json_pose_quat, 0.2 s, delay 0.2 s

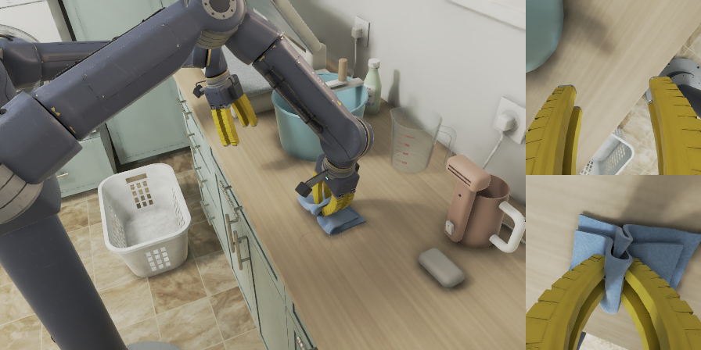R 636 -274 20, 1 25 -97, -5 -97 -25, 8. L 567 17 100, 16 -23 -96, -85 -53 -1, 78. Camera 162 -880 740, 36 69 -63, 86 -51 -7
{"right": {"position": [0.636, -0.274, 0.020], "rotation": [0.128, -0.991, 0.025, -0.003], "gripper": 0.008}, "left": {"position": [0.567, 0.017, 0.100], "rotation": [0.062, 0.865, -0.483, 0.125], "gripper": 0.078}}

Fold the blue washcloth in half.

{"right": {"position": [0.636, -0.279, 0.014], "rotation": [0.008, -1.000, 0.025, -0.002], "gripper": 0.006}, "left": {"position": [0.567, 0.018, 0.100]}}
